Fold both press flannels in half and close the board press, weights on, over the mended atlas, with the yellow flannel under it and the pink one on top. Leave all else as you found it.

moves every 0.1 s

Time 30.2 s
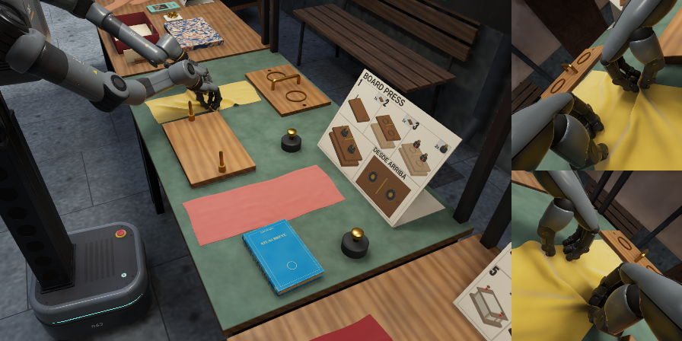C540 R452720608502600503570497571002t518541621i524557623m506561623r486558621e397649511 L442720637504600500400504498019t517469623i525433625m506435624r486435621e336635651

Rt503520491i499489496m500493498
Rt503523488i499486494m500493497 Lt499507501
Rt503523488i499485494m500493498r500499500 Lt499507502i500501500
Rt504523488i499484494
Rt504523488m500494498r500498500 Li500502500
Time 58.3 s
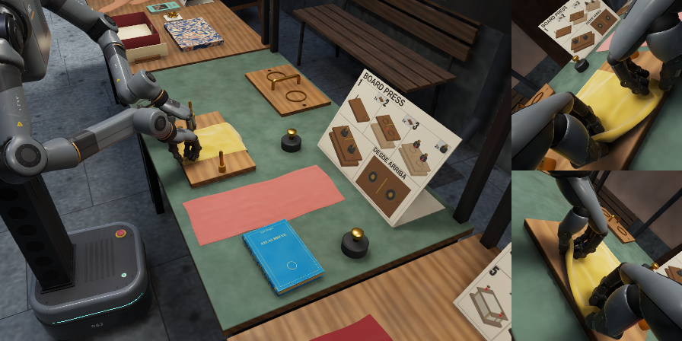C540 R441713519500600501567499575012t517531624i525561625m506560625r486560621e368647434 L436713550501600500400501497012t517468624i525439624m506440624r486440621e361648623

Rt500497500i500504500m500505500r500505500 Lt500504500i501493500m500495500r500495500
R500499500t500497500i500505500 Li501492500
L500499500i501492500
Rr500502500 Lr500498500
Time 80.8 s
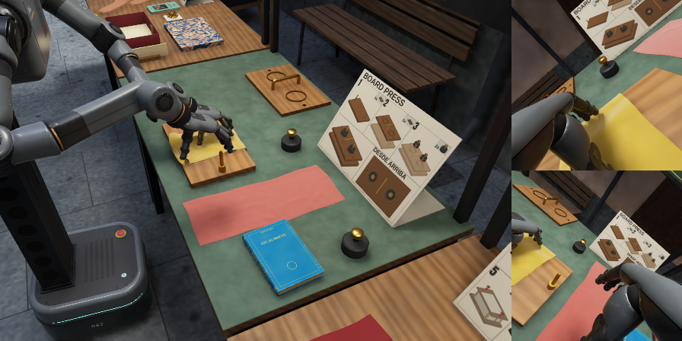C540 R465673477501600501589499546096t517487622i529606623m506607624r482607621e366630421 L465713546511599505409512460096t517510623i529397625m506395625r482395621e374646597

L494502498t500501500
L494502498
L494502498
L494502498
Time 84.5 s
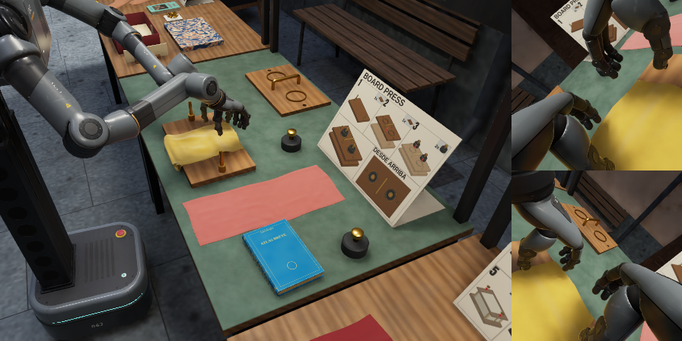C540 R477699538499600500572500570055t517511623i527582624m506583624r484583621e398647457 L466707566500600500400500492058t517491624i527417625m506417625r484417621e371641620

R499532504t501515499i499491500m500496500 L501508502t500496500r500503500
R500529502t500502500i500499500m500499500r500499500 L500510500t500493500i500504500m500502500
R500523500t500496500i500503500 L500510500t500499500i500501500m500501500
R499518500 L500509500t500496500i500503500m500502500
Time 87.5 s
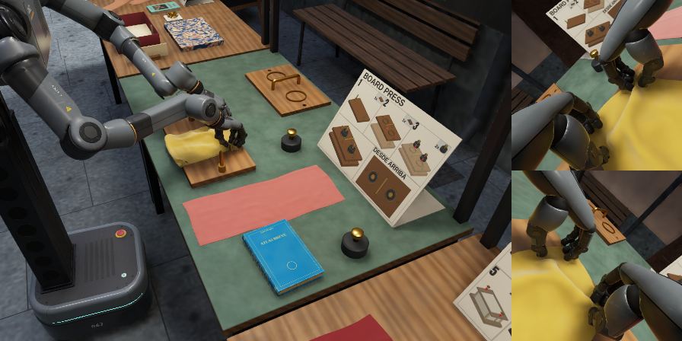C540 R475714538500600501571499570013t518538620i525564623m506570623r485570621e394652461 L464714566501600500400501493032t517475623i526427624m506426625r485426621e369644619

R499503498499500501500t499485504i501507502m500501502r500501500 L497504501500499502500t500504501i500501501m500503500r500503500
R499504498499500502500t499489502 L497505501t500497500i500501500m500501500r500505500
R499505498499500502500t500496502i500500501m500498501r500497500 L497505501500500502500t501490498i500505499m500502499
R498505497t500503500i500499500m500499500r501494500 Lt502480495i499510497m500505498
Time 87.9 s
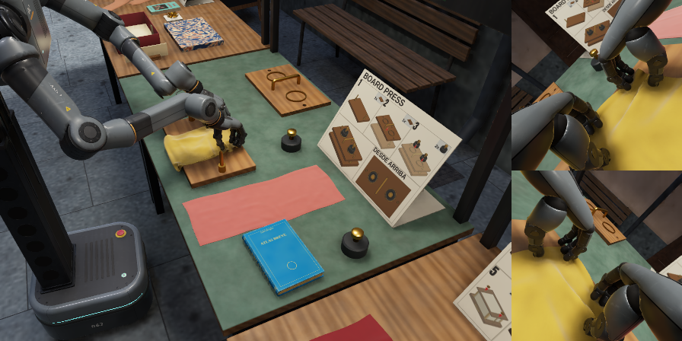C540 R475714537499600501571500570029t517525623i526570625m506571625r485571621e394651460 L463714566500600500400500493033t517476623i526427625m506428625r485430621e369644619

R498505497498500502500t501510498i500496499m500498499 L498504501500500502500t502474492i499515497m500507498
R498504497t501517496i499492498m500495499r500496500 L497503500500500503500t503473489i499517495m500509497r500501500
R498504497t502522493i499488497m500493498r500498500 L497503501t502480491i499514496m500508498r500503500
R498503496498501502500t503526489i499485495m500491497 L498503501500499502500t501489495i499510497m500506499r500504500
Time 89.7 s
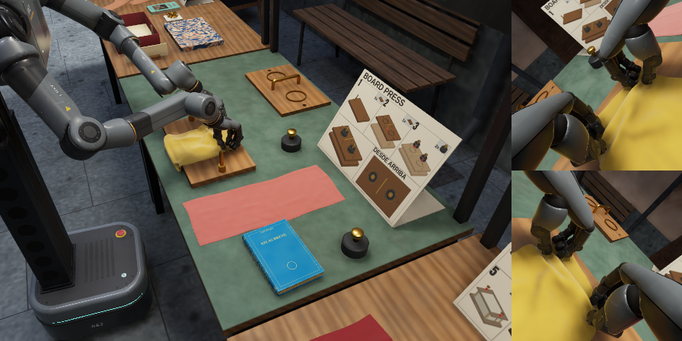C540 R474714536497600498571504570009t517536623i525560624m506562624r486558621e395651460 L461714565496600500400496493008t517463622i525439624m506438624r486442621e369644619

Rr500499500 Lt500502501
Li500499500
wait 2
Rt500502500i500499500m500499500 Lt500498499i500501500
Rt501507498i500497499m500498500 Lt500493498i500503500m500502500
Rt501512496i500494498m500497499 Lt501487496i499507499m500504499
Rm500497499r500499500 Lt501487495i499508498
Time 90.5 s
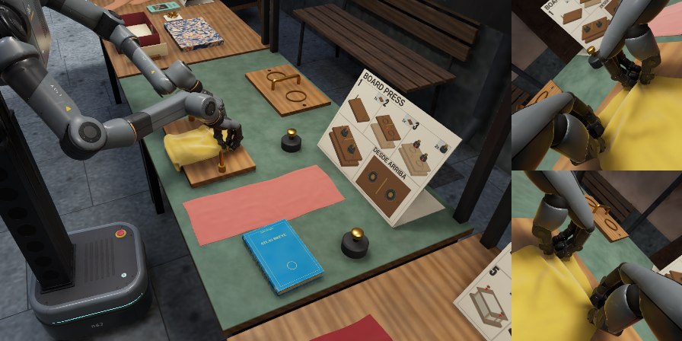C540 R474714536497600498571504570004t517539622i525559624m506560624r487557621e395651460 L461714565496600500400496493004t517460622i525439624m506439624r486442621e369644619

Rt501513495i499492498m500496499 Lt502483493i499511496m500505498r500501500
Rt503521490i499487495m500494498 Lt504476487i499516493m500507496r500502500
Rt504525486i499484493m500493497 Lm500507497
Rt504525486i499483493m500493497r500499500
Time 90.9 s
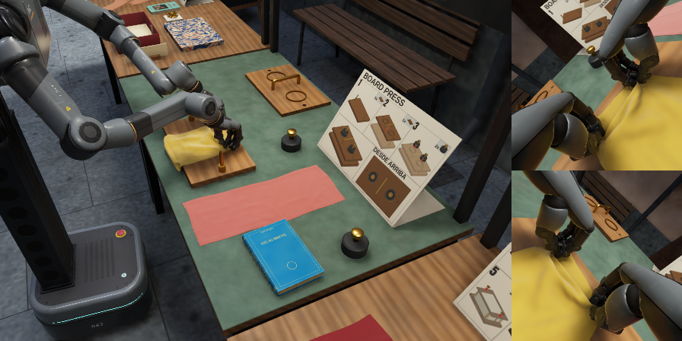C540 R474714536497600498571504570000t517545620i524558623m506558623r487556621e395651460 L461714566496600500400496493000t517448618i524444623m506444622r487444621e369644619

Lt504483490r500501500
Rm500492497 Li499515494m500506498
Rt505524487r500499500 Lr500501500
Lt505483490m500506498
Ri499483493 Li499516493r500501500
Rt505525487 Lt505482490
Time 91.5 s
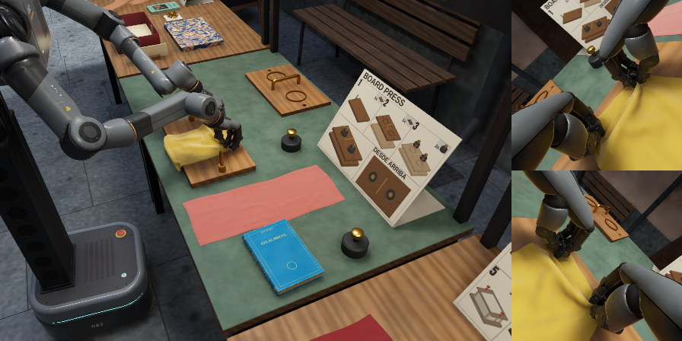C540 R474714536497600498571504570000t516546620i524558624m506558623r487554621e395651460 L461714565496600500400496493000t516447618i524444623m506445623r487446621e369644619

R500502499 L499503501
R500501499i499482492r500499500 L499501501r500501500
R500499499t505525486m500491496 L499499501
R500496499 L500496501m500507497
R500492499 L500492500
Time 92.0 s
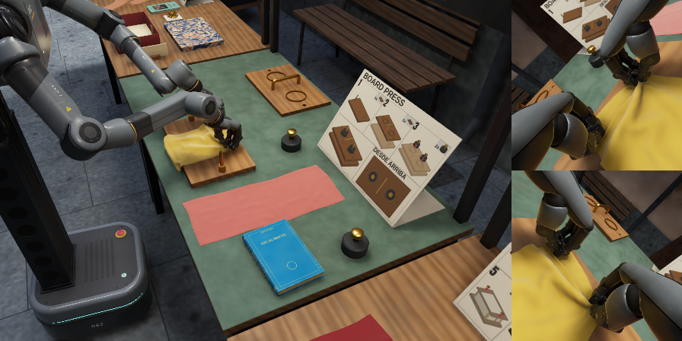C540 R474713536496600497571505570000t516546621i524558624m506558623r487554621e395651459 L461713566495600500400495493000t516447618i524443623m506445623r487446621e369644620

R500489500 L499489499
R499489500 L499489500
R499488500 L499489500t500513506i500498501m500498502r500502500
R500504500 L500504499t500509506i500502501m500502502r501506500
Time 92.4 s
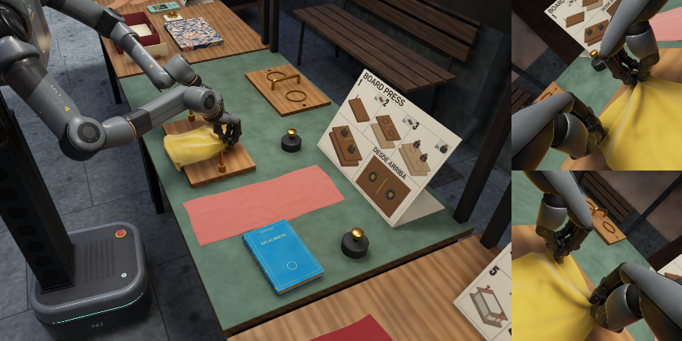C540 R474708536497600498571504570000t516546621i524558624m506558623r487554621e395650458 L461708566496600500400496493000t516449619i525442624m506444624r487447621e369642621

Lm500503501
L500505500t500507503i499505500m500504500r500500499
Lt500502500i499506499m500502499
Lt502489495i499508497m500505498r500497500
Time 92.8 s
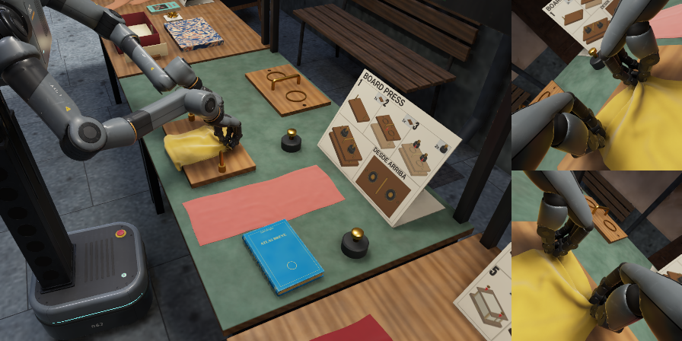C540 R474711536496600497571504570000t516546621i524558624m506558623r487554621e395650459 L461711566495600500400495493000t517456623i524445625m506447625r487449620e369643620

Lt503477489i499514494m500507496
L500500500t505467481i498519490m500510494
Lt505473486i499517492m500509495
R500499500 L500499500t505473485i499517491
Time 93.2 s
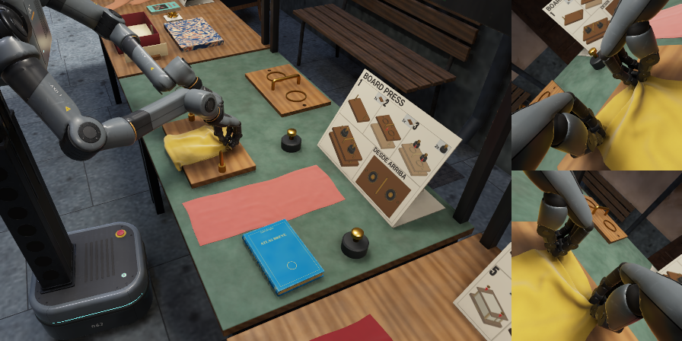C540 R474711536496600497571504570000t516546621i524558624m506558623r487554621e395650459 L461711566495600500400495493000t516451621i524446624m506447624r487448621e369643620

R500498500 L500497500t506475486i499517492
R500496500 L501495501500501500500t504486493i499511495m500505497r500498500
R500494500 L501493501t502502500i500503499m500499499r500496500
R500491500 L502491502500501500500t501517502i501493500m500491500r499489500
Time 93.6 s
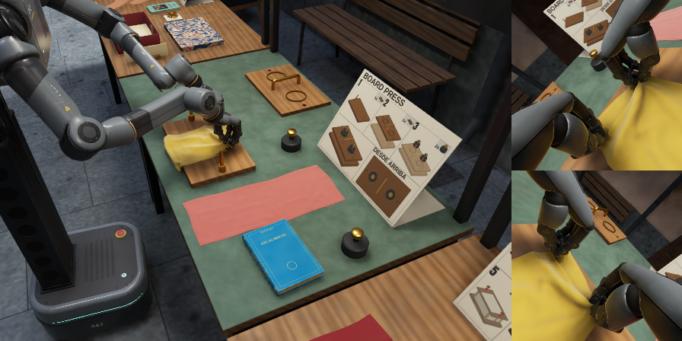C540 R474709536496600498571504570000t516546621i524558624m506558623r487554621e395650458 L461708566495600500400495494000t516454622i524445624m506446624r487446621e369642621

R500489500 L502490502500502500500t501511502i500498500m500496500r500496500
R499488500 L502490502t500513502i501493501m500492501r499493500
R499487500 L502490502500502499500t500505500i500497500m500497500r500498500
R499486500 L502492502t500509500i501492500m500492500r499492500
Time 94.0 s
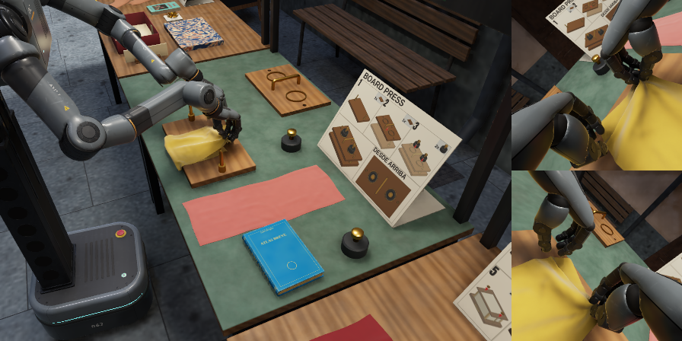C540 R473703536496600497571504570000t516546621i524558624m506558623r487554621e395649457 L462704567496600500400496497012t517467623i525439625m506439624r486438621e370641623

R499486501 L502494502500502500500t500503500i500498500m500498500r500498500
R498487502 L502495501t500507500i501494500m500494500r499494500
R497488502 L502496502500502500500t500503500i500497500m500497500r500497500
R496489503 L502497502t500508500i501492500m500492500r499492500
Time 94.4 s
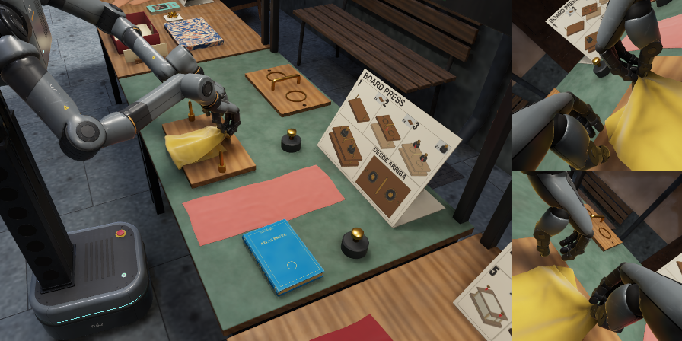C540 R472698536496600498571504570000t516546621i524558624m506558623r487554621e396648456 L463702568496600501400496499024t517473623i525433625m506433624r486432621e370640624

R496490503 Lt500502500i500497500m500498500r500498500
R497491503 L501498501t500507500i501493500m500493500r499494500
R497493503 L501499500500501500500t500503500i500498500m500498500r500498500
R498496502 L501499500t500508500i501493500m500492500r499493500
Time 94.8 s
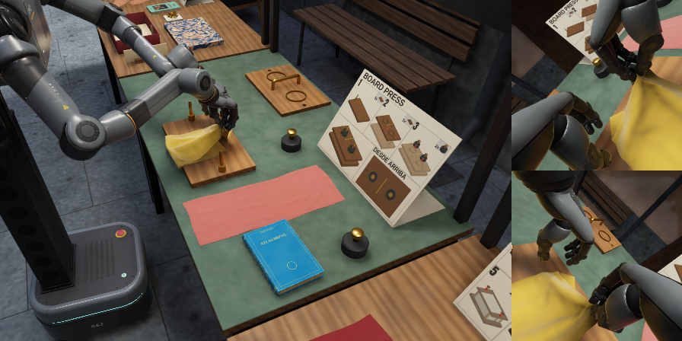C540 R471695538496600497571504570000t516546621i524558624m506558623r487554621e396648455 L463702568496600501400496500036t517479623i526427625m506427624r485427621e370639624

Lt500511500i501490500m500489500r499489500
Lt500513500i501488500m500488500r499487500
Li501491500r499491500
Lm500496500
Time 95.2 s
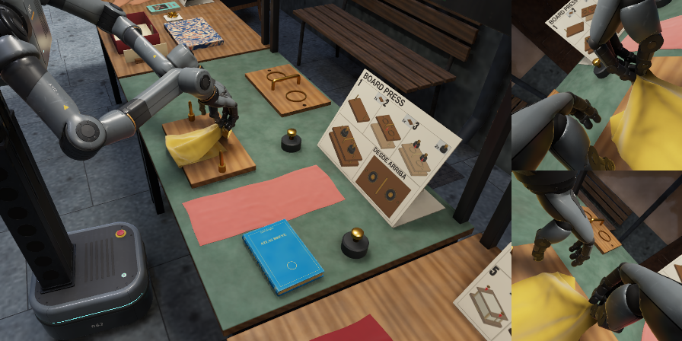C540 R471694538496600497571504570000t516546621i524558624m506558623r487554621e396648455 L464702568496600500400496500061t517492624i527415625m506415624r484414621e371639624

hold
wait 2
L500501498
L501502496500499500500
L502503493500499499500
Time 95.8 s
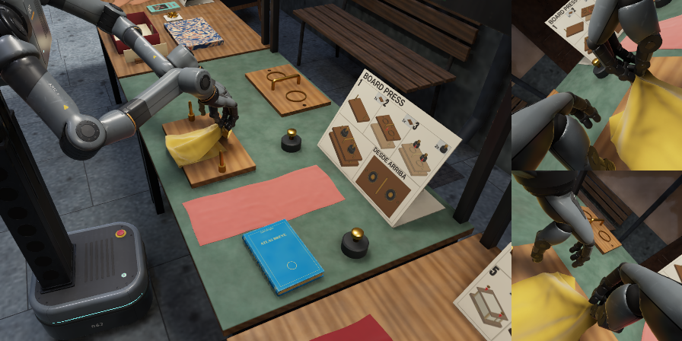C540 R471694538496600497571504570000t516546621i524558624m506558623r487554621e396648455 L464702567496600500400496500063t517493624i527414625m506414624r484414621e371639623

L502504491500499499500
L501506490500498499500
L502507491
L502509491500499499500e503502491
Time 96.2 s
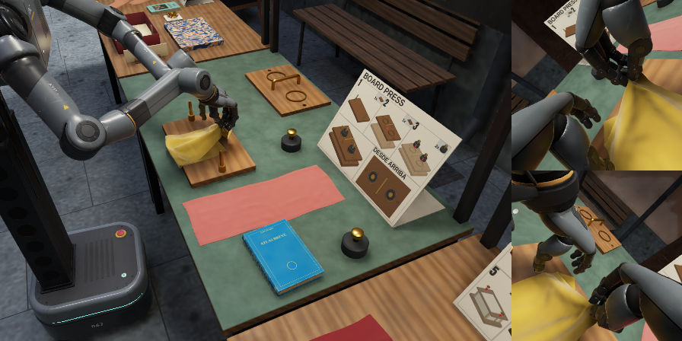C540 R471694538496600497571504570000t516546621i524558624m506558623r487554621e396648455 L465705563497600500400497498063t517493624i527414625m506414624r484414621e372641619

L502510492e503502492
L502511493e502503492
L502511495e501503492
R500499500 L501511496e500503493
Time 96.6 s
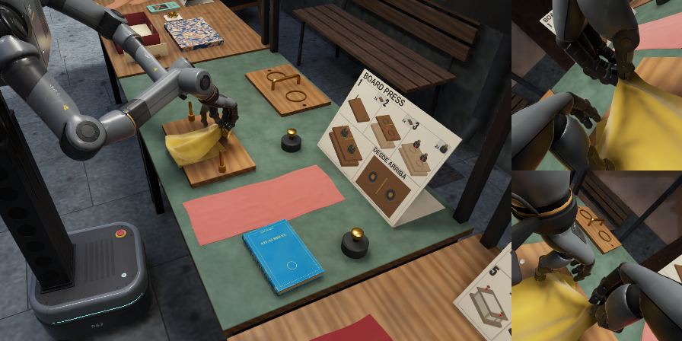C540 R471694538496600497571504570000t516546620i524558624m506558623r487554621e396648455 L466709560498600500400498497063t517493624i527414625m506414624r484414621e373642616

L500510497e500503495
L500507498e500502497
L501504499
hold
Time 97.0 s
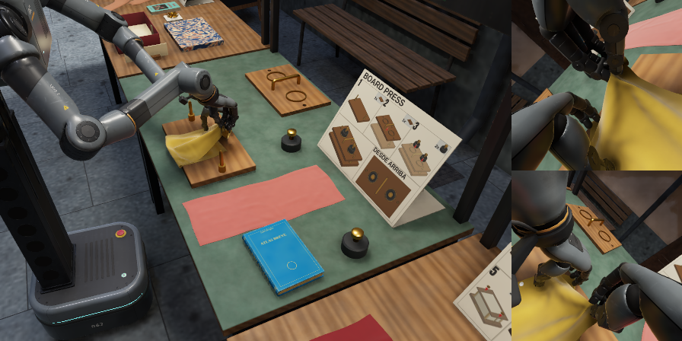C540 R471694538496600497571504570000t516546620i524558624m506558623r487554621e396648455 L466712559498600500400498497063t517493624i527414625m506414624r484414621e373643614

hold
Lt500498500i500501500m500501500r500501500
Lt500497500r501506500
Lt501490500i500505500m500502500
Lt500498500i500503500m500502500r500501500
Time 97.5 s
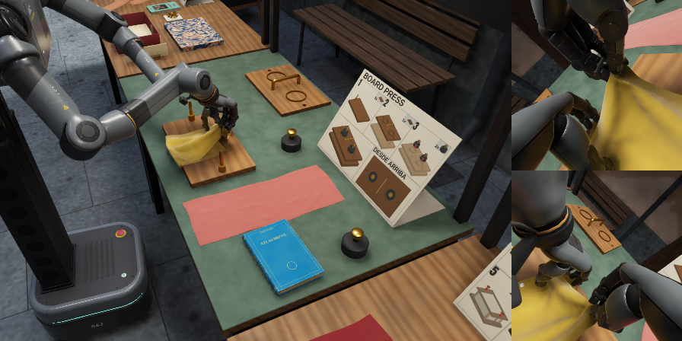C540 R471694538496600497571504570000t516546620i524558624m506558623r487554621e396648455 L466713559498600500400498497055t517487624i527417625m506415624r484419621e373643614

Lt500493500i500504500m500503500r500503500
Lt500501500i500501500m500501500r500501500
Lt500499500r500503500
Lt500490499i499507500m500504500r500504500
Lt500498500i500503500m500503500
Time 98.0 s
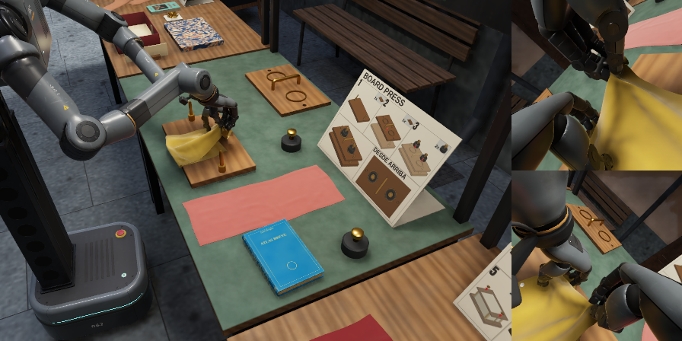C540 R471694538496600497571504570000t516546620i524558624m506558623r487554621e396648455 L466713559498600500400498497045t517482623i526422625m506419625r485422621e373643614

Lt500496500i500505500m500505500r500505500
Lt500499500i500505500m500506500r500504500
Lt500497500m500505500r500505500
L500500500500500501500t500497500i500505500m500506500r500505500
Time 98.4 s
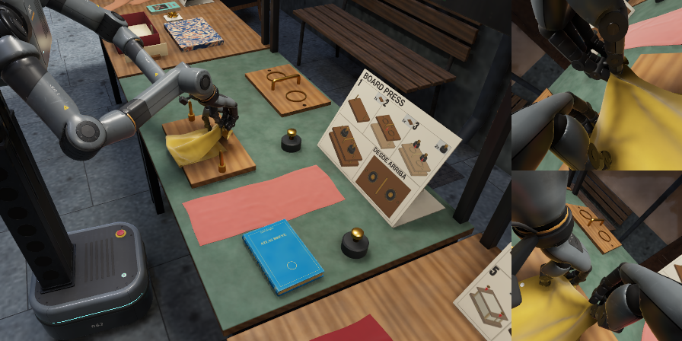C540 R471694538496600497571504570000t516546620i524558624m506558623r487554621e396648455 L466713559498600500400498497037t517480623i526427625m506425624r485427621e373643614

Lt500497500i499505500m500505500r501506500
L500499500t500496500i499505500m500506500r500505500
Li499506500m500505500r500505500
Lt500496500i499506500m500505500r500505500
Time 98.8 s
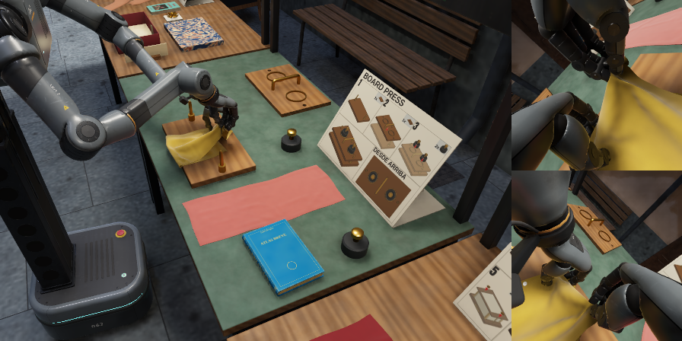C540 R471694538496600497571504570000t516546620i524558624m506558623r487554621e396648455 L466712559497600500400497497027t517476623i525433625m506431625r486434621e373643614

Lt500496500i499506500m500505500r500505500
Lt500495500i499505500m500505500r500505500
L500500500500500501500t500491500i499506500m500505500r500505500
Lt500496500m500505500r500505500
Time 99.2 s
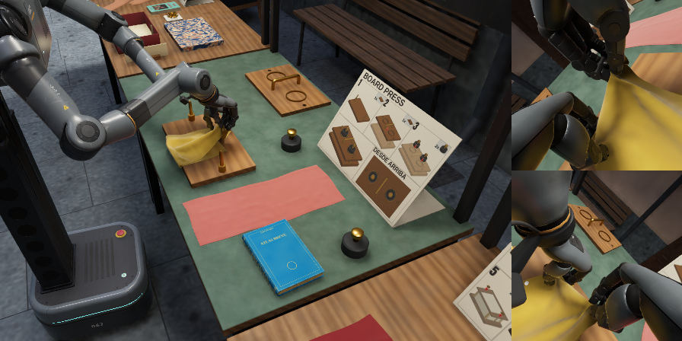C540 R471694538496600497571504570000t516546620i524558624m506558623r487554621e396648455 L466712559496600500400496497014t517469624i525440625m506437625r486440621e374643614

Lt500496500i499506500m500505500r501506500
Lt500496500i499506500m500505500r501506500
Li499507500m500505500r501506500
Lt500495500i499507499m500505500r501506499
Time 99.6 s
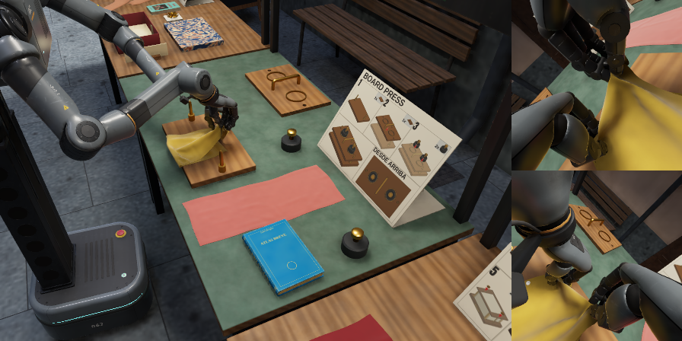C540 R471694538496600497571504570000t516546620i524558624m506558623r487554621e396648455 L466712559496600500400496497004t517465624i524447626m506444625r487447621e374643614

Lt500495500i499507498m500505500r501506499
Lt500495500m500505500
Lt500493500m500506500
Lt500498499i500501499m500506499
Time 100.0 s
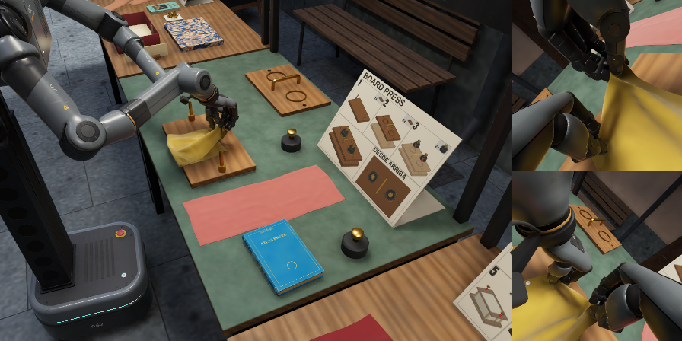C540 R471694538496600497571504570000t516546620i524558624m506558623r487554621e396648455 L466712559496600500400496497000t517464625i524449625m506448626r487452621e374643614

Lt502483495i499509497m500505498
Lt504470487i499518492m500508495
Lt506460479i498524488m500511493
Lt506461480
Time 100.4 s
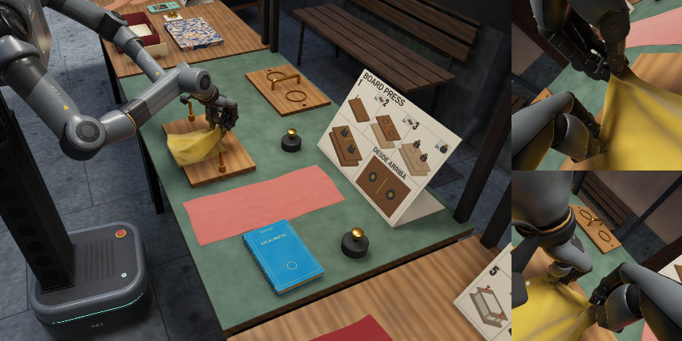C540 R471694538496600497571504570000t516546620i524558624m506558623r487554621e396648455 L466712559496600500400496497000t516463624i524450625m506450625r487452621e374643614

hold
hold
L500498501
R500499500 L499497501
R499498500500499500500 L499494501
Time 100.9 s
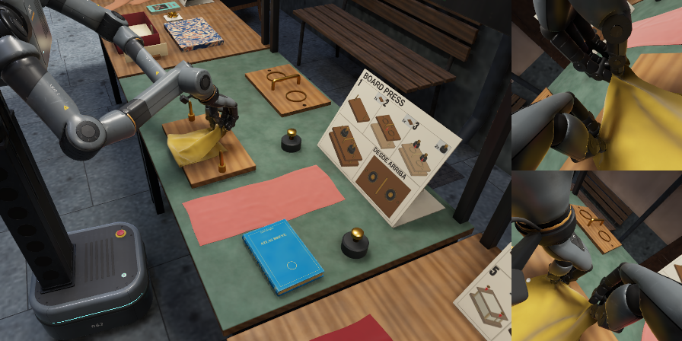C540 R471694538496600497571504570000t516546620i524558624m506558623r487554621e396648455 L466712560496600500400496497000t516462624i524449625m506449625r487452621e374642614

R499497500501499499500 L498491502
R499496499501498499500 L497487502500501499500
R499496498501498499500 L496485503
R499494498501498499500 L495481503500501499500
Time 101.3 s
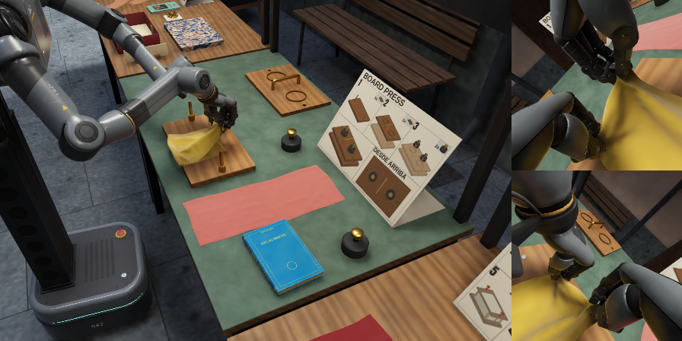C540 R471693538497600498570503572000t516546620i524558624m506558623r487554621e396647454 L465708560497600500400497498000t516462624i524449625m506449625r487452621e373642618

R498492498500498499500 L494478503
R497490498 L493476501
R496489497500499500500 L492475500500500500500
R495487496 L491475498e500492510
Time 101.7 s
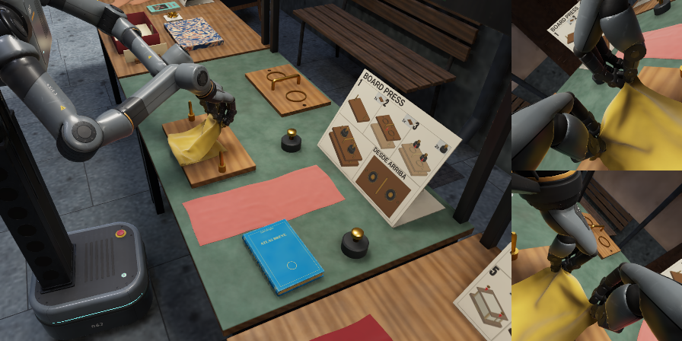C540 R470689536499600499568502573000t516546620i524558624m506558623r487554621e396646452 L462697561498600500400498498000t516462624i524449625m506449625r487452621e371640622

R494485495 L491476497500500500500e500492509
R492483494 L489476495e500494507
R491482494 L489476495e500495507
R491481494 L489476495e501495506
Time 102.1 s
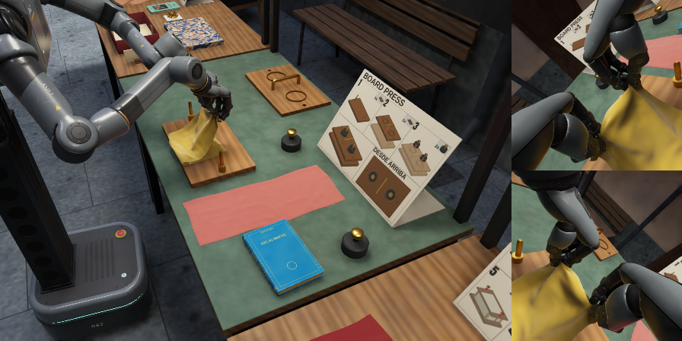C540 R466682534499600499568502573000t516546620i524558624m506558623r487554621e395644448 L458686559499600500400499499000t516462624i524449625m506449625r487452621e371637626

R491480494 L489476495e501494505
R491480494 L490476495
R492479495 L491475496
R492479496 L491475496
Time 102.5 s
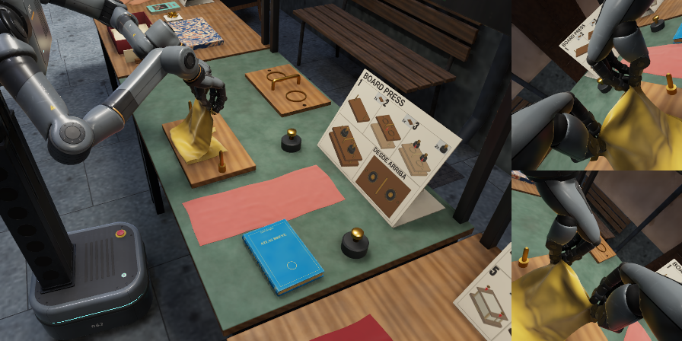C540 R463673532499600499568502573000t516546620i524558624m506558623r487554621e394642445 L453676558499600500400499498000t516462624i524449625m506449625r487452621e372635628

R493478496 L491475496
R493477497 L491475496
R494477497 L492474496
R494477497 L493475496
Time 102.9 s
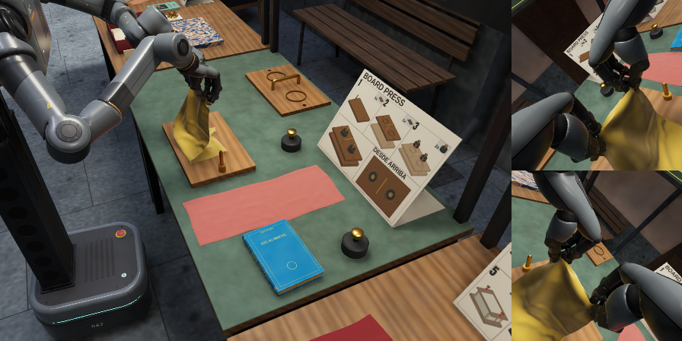C540 R460663530499600499568502573000t516546620i524558624m506558623r487554621e395639442 L449665556499600500400499498000t516462624i524449625m506449625r487452621e373632629

R494475497 L494475497
R494474497 L494474497e506490501
R495474497 L494474497e507489501
R497474498 L496473498e507489500
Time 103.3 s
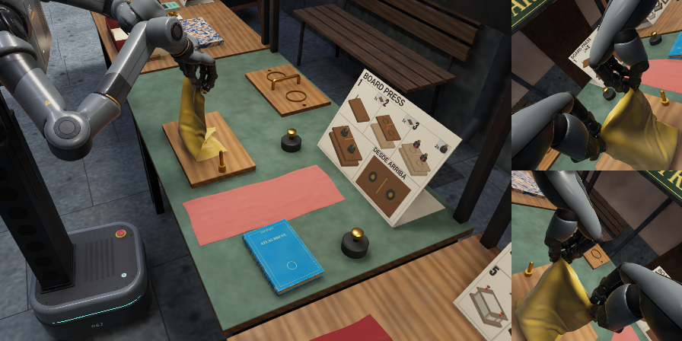C540 R457653529499600499568502573000t516546620i524558624m506558623r487554621e397636441 L447654554499600500400499498000t516462624i524449625m506449625r487452621e375628629

R499474499 L498473499
R501474501 L501473500
R503474502 L503475501
R506475503 L506474503
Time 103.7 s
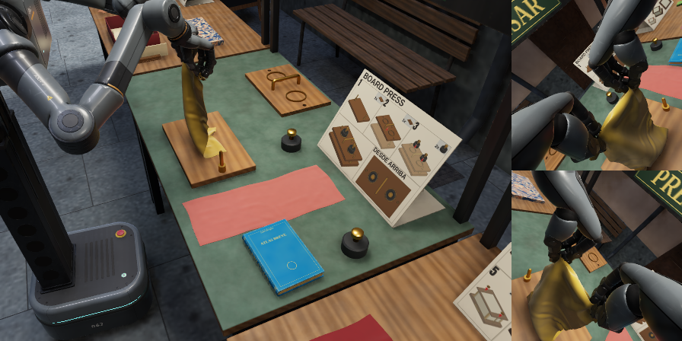C540 R458641529499600499568502573000t516546620i524558624m506558623r487554621e401632442 L447643554498600500400498499000t516462624i524449625m506449625r487452621e379624628

R508475503 L508474504
R509475504 L509475504
R510476505 L510475504
R511477505 L511476505
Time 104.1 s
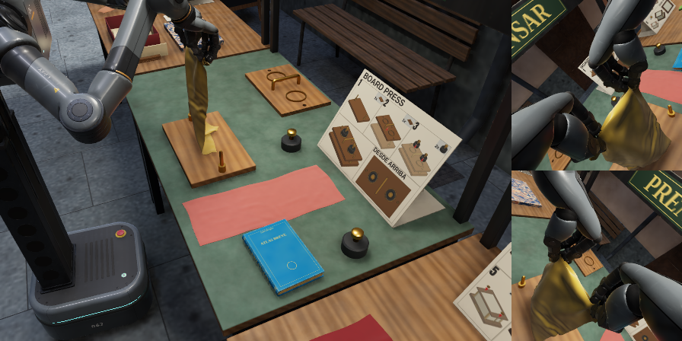C540 R461631531498600499568502573000t516546620i524558624m506558623r487554621e407627446 L451632556498600500400498498000t516462624i524449625m506449625r487452621e382619626

R513477506 L512477506
R514477506 L514478506
R515479506 L515479506
R516480506 L516479507
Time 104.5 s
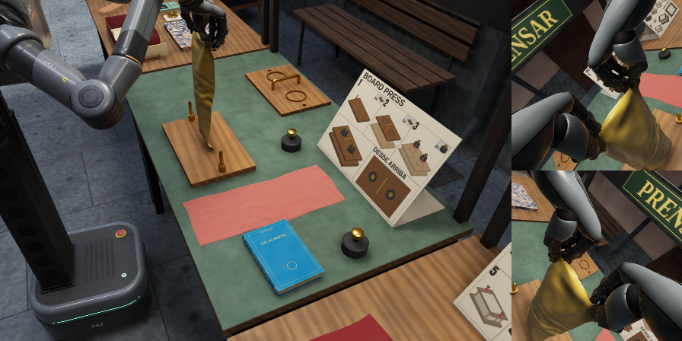C540 R467621533498600499568502573000t516546620i524558624m506558623r487554621e414621452 L457622558498600500400498499000t516462624i524449625m506449625r487452621e385613625

R517481507 L516481508
R518481508 L517482509
R519483509 L518484509
R520485510 L519485509e505485497
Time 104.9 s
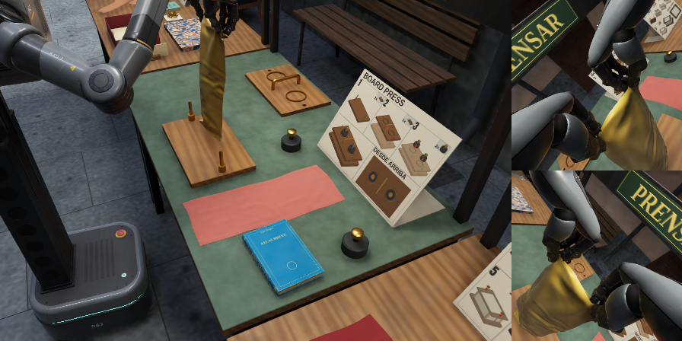C540 R475613537498600499568502574000t516546620i524558624m506558623r487554621e419615459 L464614562498600500400498499000t516462624i524449625m506449625r487452621e388608623

R520487509 L520486509e504485497
R520489509 L520488510
R519490509501500499500 L519490509
R517492508 L517493507
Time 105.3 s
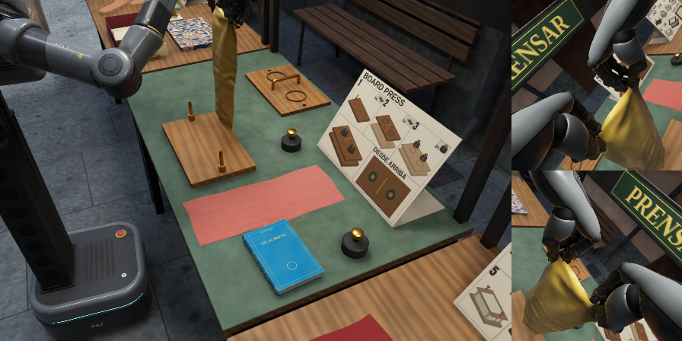C540 R484608541498600499568502574000t516546620i524558624m506558623r487554621e423610466 L473609566498600500400498499000t516462624i524449625m506449625r487452621e390602621

R514493506 L515493506
R512494505 L512495505
R509496504 L508496504
R506498503 L506498503
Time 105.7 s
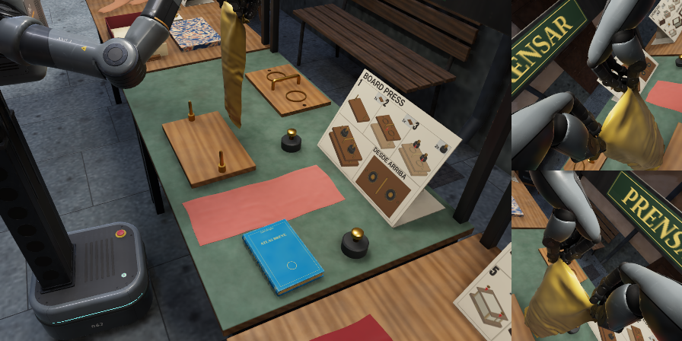C540 R489606543498600499568502574000t516546620i524558624m506558623r487554621e425607470 L478607568498600500400498499000t516462624i524449625m506449625r487452621e391599618

R503499501 L504498502
R501499500
hold
hold
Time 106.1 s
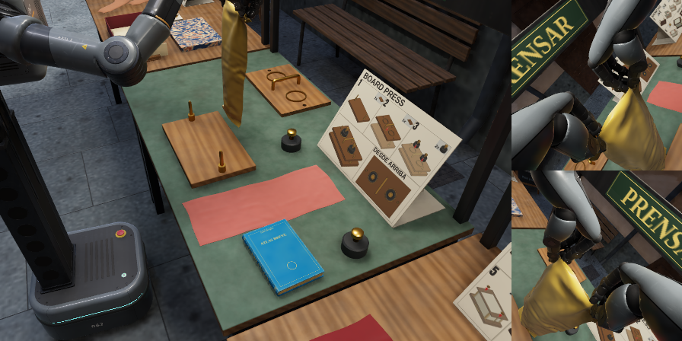C540 R490606543499600500568501574000t516546620i524558624m506558623r487554621e425606471 L480607569498600500400498499000t516462624i524449625m506449625r487452621e391598618

hold
hold
hold
hold
